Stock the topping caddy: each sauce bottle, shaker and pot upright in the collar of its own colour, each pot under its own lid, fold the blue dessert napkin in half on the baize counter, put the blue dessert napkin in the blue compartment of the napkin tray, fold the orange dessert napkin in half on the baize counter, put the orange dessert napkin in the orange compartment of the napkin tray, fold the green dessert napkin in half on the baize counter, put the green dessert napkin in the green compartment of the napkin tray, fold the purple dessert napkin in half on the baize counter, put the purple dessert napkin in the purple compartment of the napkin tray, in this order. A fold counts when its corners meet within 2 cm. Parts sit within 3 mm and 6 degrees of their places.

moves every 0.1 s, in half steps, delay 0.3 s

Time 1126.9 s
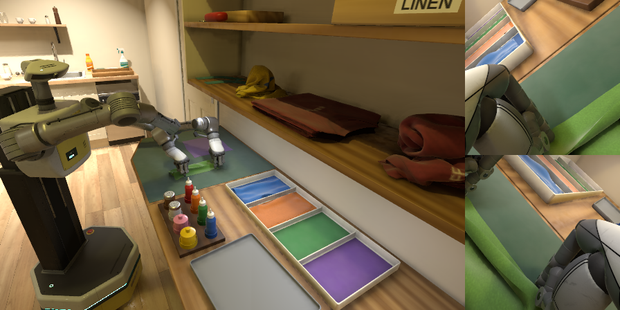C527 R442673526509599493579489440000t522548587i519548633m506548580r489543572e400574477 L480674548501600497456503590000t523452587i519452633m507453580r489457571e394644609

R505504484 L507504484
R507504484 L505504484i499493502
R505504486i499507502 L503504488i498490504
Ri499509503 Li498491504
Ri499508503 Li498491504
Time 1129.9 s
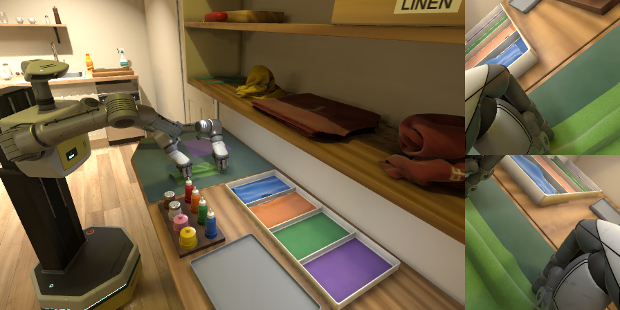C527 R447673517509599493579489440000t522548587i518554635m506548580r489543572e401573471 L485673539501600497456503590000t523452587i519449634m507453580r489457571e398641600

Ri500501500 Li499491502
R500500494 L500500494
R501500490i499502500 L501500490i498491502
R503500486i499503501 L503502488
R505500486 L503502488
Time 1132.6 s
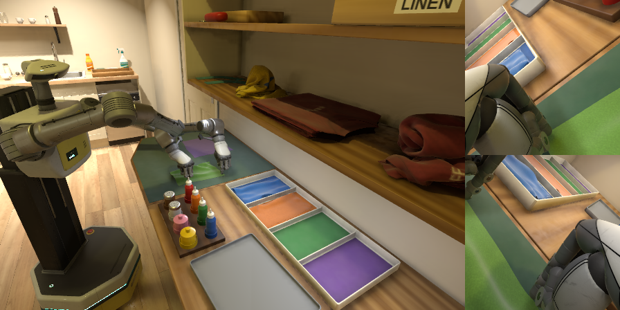C527 R449668513508599493579489439000t522548587i519549634m506548580r489543572e400569466 L488669534501600496455504589000t523452587i518442636m507453580r489457571e401638596

R470480526 L474480534i500503499
R470484528 L472484534
R472492526 L472490534
R471496524 L472496536
R475500522 L474502536
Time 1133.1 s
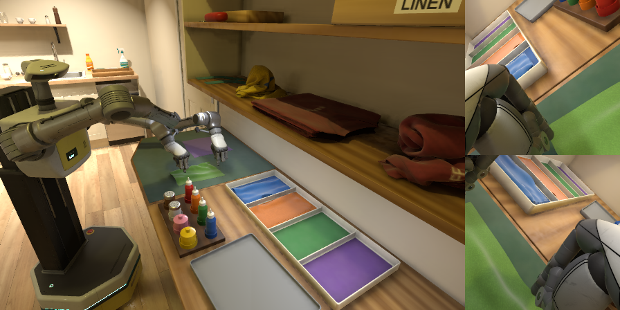C527 R442661520508599493579489439000t522548587i519552634m506548580r489543572e398565470 L482663542502600496455504589000t523452587i519449634m507453580r489457571e397639606

R479502519 L476506532
R485502513 L481506523
R489500509 L487502517
L493500508
R496498500
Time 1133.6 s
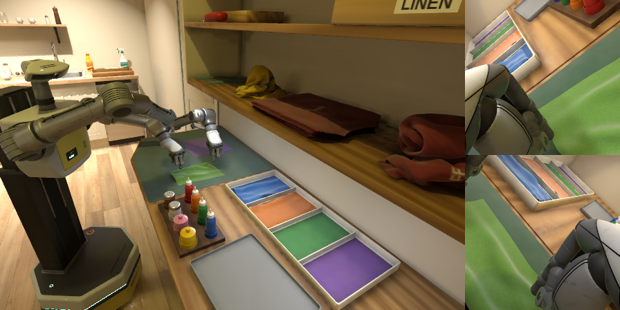C527 R436661526508599493579489439000t522548587i519552634m506548580r489543572e397565475 L476663551501600496455504589000t523452587i519448634m507453580r489457571e392642614

L498498498
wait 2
R498502498 L496500498
R498508498 L494506496
R496516500 L490512497
R496522500 L488516497
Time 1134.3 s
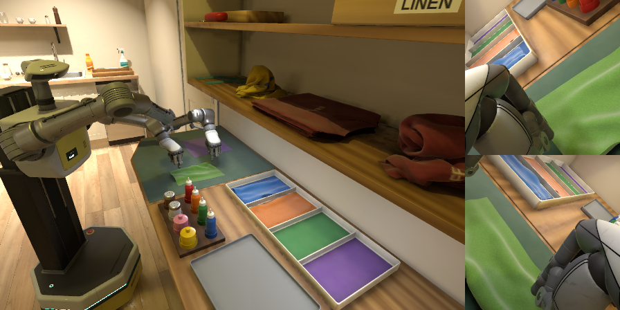C527 R435661527508599493579489439000t522548587i519552634m506548580r489543572e397565476 L475664553501600496455504589000t523452587i519448634m507453580r489457571e392642616

R496526498 L488520499
R494528498 L488522499500502500500
R494526498 L490520499
R496522498 L490518499
R496516498 L492514499
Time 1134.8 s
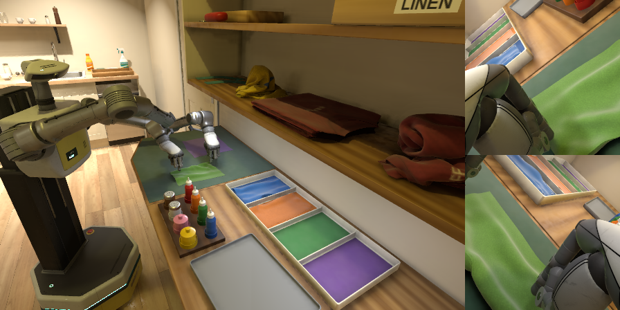C527 R435667527508599493579489439000t522548587i519552634m506548580r489543572e399569478 L473668553501600496455504589000t523452587i519448634m507453580r489457571e390645617

R496510498500498498500 L494508498
R496506498 L496502498502500500500
hold
hold
hold
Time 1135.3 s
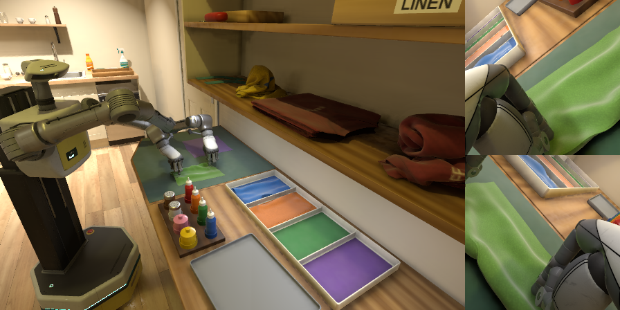C527 R434672527509599493579489440000t522548587i519552634m506548580r489543572e399572479 L471672553501600496456504590000t523452587i519448634m507453580r489457571e388647617

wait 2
L496498498
hold
R498500498 L498500498
hold
L498500498
R498500498 L498500500
